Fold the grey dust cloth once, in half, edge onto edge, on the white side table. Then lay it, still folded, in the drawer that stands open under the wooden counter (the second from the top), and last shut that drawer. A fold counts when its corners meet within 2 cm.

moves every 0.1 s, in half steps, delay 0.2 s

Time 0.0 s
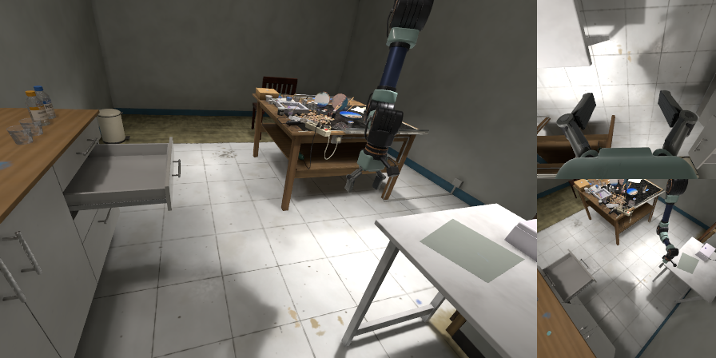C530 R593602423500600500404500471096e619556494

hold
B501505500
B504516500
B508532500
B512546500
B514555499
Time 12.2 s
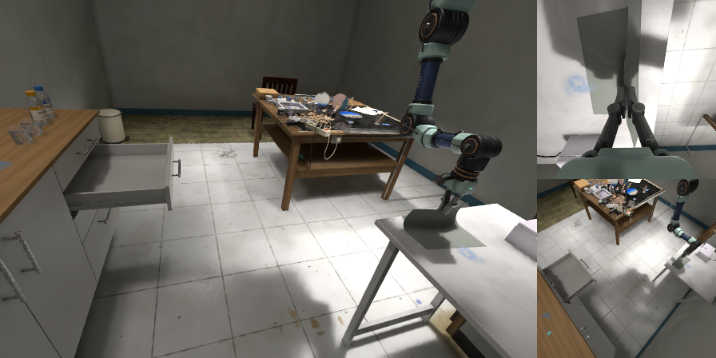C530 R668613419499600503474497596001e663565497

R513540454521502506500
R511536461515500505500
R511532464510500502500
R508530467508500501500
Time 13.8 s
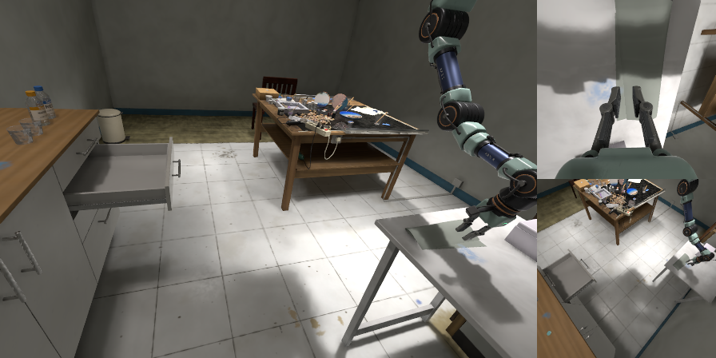C530 R674617398492596528476471593020e669542455

R500500500
R500502503499500498492
R502512524489500496500
R503522550476498494487
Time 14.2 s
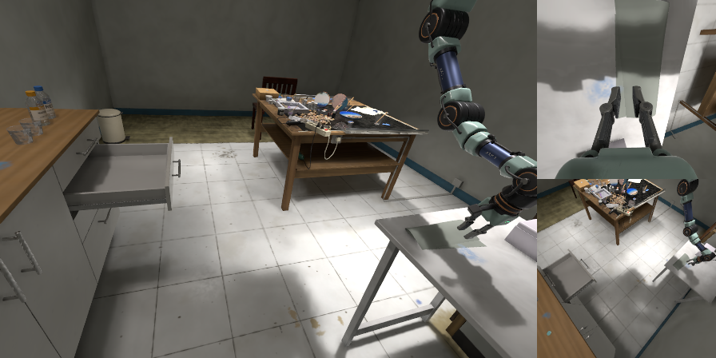C530 R674616398492596528476471593020e669542455

R506530571468498490500
R506528571465498490495
R506532556472498492500
R506536537483498496500
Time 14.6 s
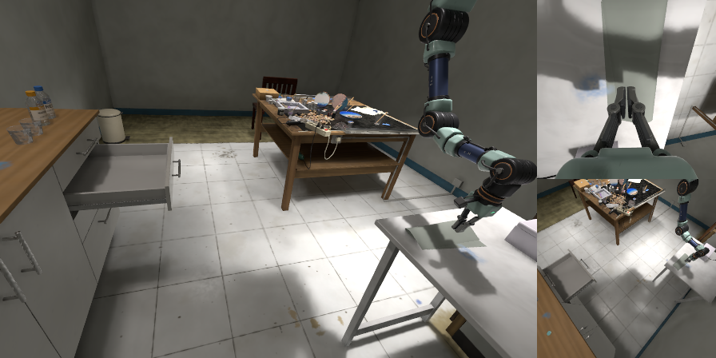C530 R675620408497599511474488596000e667556473

R503538510490498498500
R501540502496500498500
R500530494
R504510486
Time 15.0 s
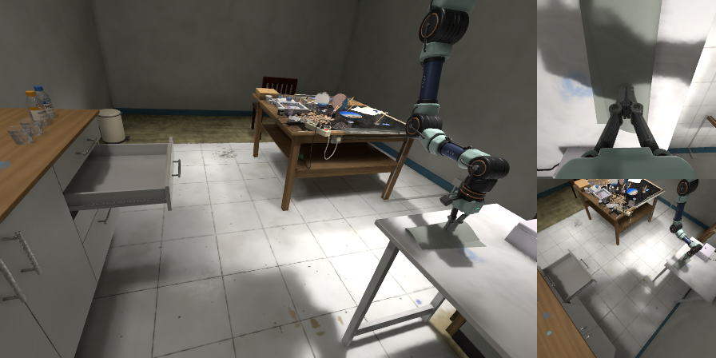C530 R676628414500600500473500596000e665563490

R506500482
R505498485
R504484489
R502466496
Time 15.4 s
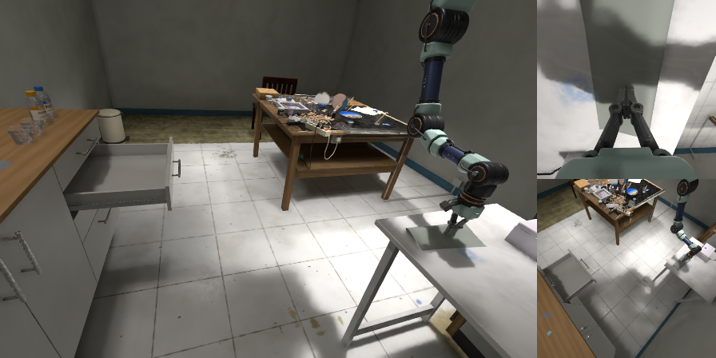C530 R677630412500600500473500596000e666562487

R498458501496500498500
R498462504489500496500
R497470508479500494500
R498476513474500494500
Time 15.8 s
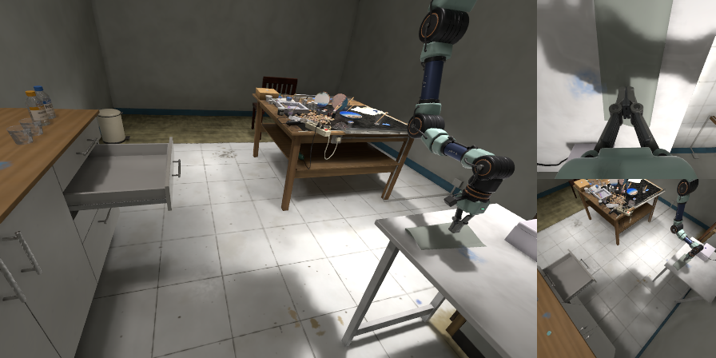C530 R677623411501600497473503596000e666562487

R496478514469500492500
R496478514468500490500
R495484510478500493500
hold
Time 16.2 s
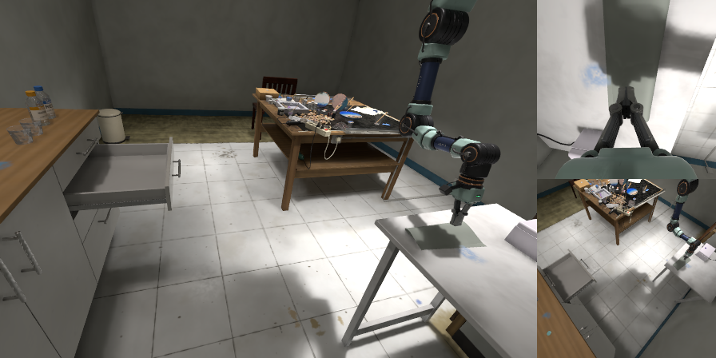C530 R676618413506598479474522594000e664565499

R500498497497500500500
hold
R498502501
R482508497511500504500
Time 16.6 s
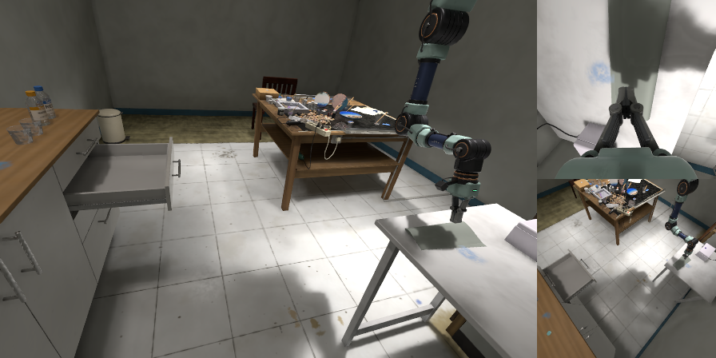C530 R676617414508596472474530592000e663566506

R461518491525500508500
R447522485532500510500
R444524487535500510500
R455528491528500508500
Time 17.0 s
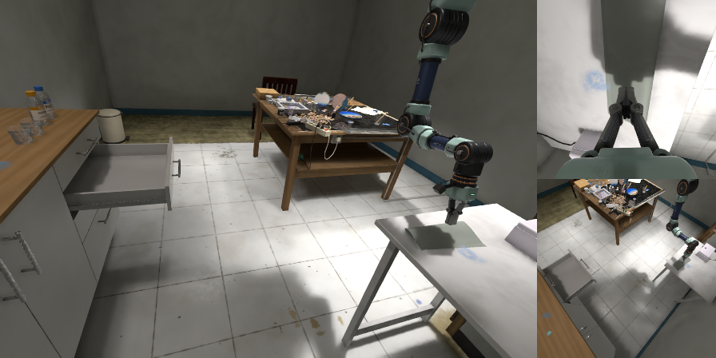C530 R671619413505598482473519595000e663566501

R471532491518500506500
R486538496510500505500
R496538495
R503528492
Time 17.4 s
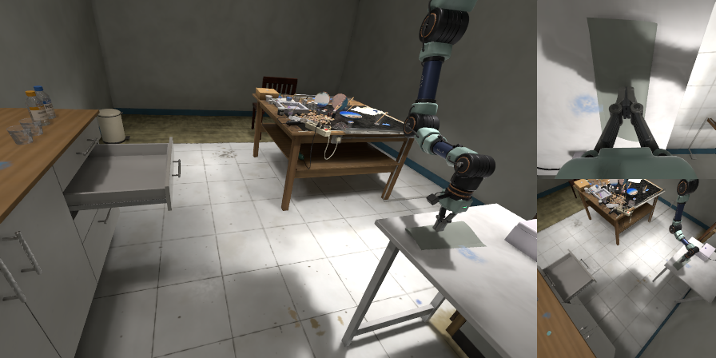C530 R663626411501600500473501596000e662562488

R505512490
R505500488
R504498489
R502484490
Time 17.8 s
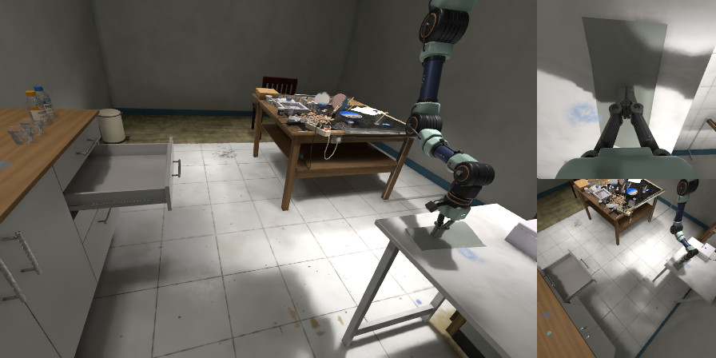C530 R663630409500600500473500596000e662561485

R500466494499500498500
R498458501495500497500
R498462507489500496500
R498470510480500496500
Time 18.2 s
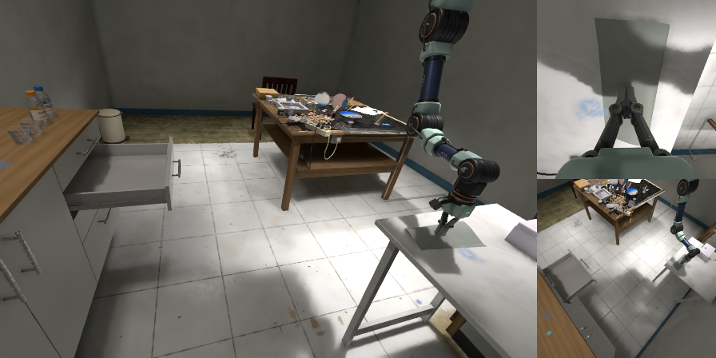C530 R663626408500600499473501596000e662561484

R498476513474500494500
R496478514468500490500
R496478514468500490500
R497484508478500493500
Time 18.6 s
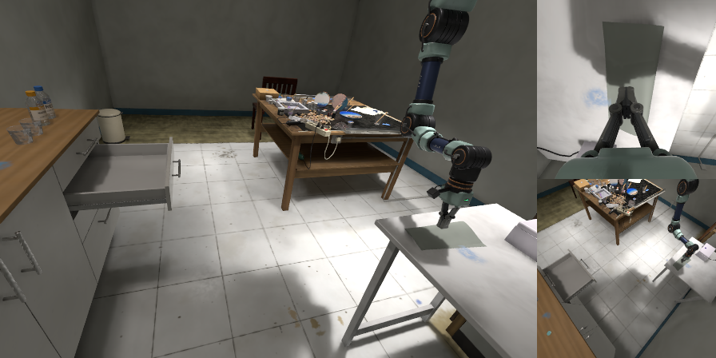C530 R663619410504599484473516595000e662564493

R498492504
hold
hold
hold
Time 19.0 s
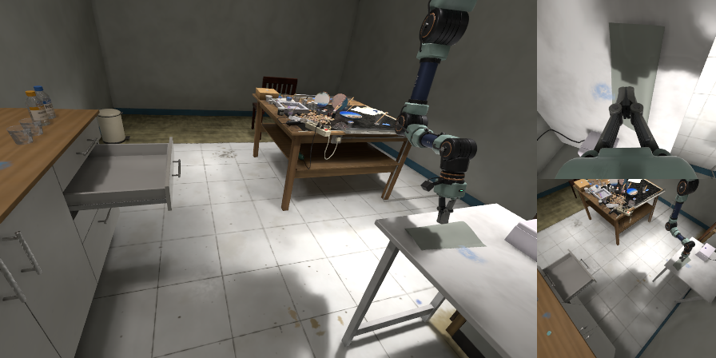C530 R662616411508596472474529592000e661566504

hold
R537506497508502503510
R571512494517506504508
R593512489521508506500
R586512492522508505504
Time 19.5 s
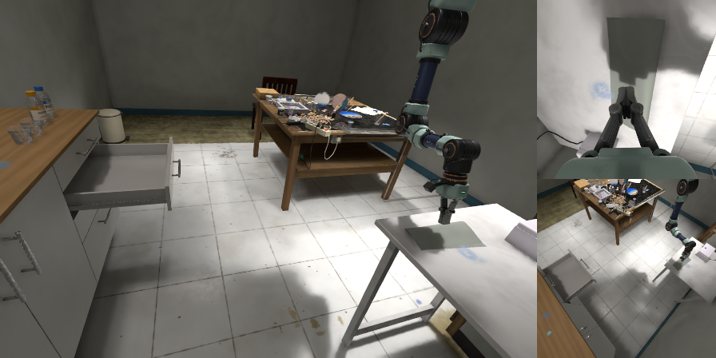C530 R667618411506597475475525593001e661566503

R587512494521506503500
R589512493521506503505
R589512493522508505500
R584514491521508503500
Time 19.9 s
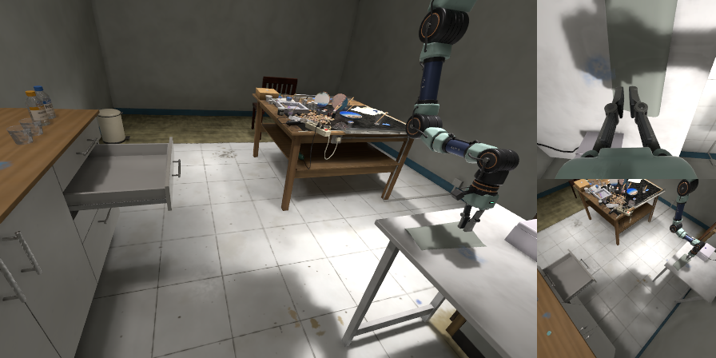C530 R685620409502599490479510597010e667563491

R562522492514506501500
R532530494508502501500
R512538495
R505538493
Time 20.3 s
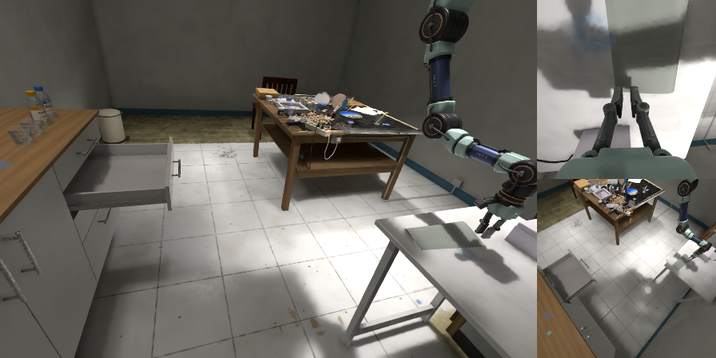C530 R700624407499600502484497599012e675557478

R500528497
R499514498
hold
R500502500500500500507
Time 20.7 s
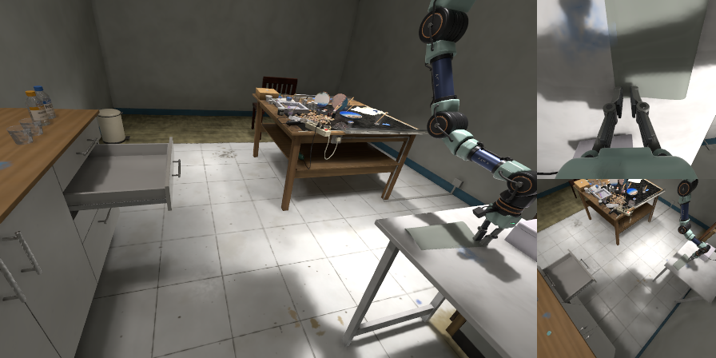C530 R701631407499600504484496599012e677555474

R498502504
R500502506500500500512
R498502507
R498502507500500500503
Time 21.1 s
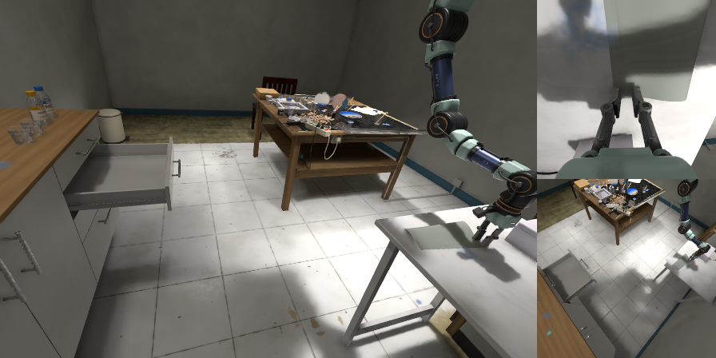C530 R701631407499600503484496599023e677555475

R497502508
R498500507
R498484504
R500468506499500498500
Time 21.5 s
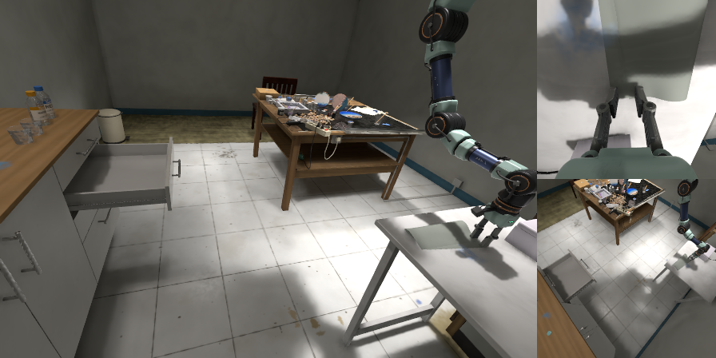C530 R701631408499600503484497599027e676556476

R499462514486500496500
R495470531473500497500
R491474542468500496500
R493472541464500494500
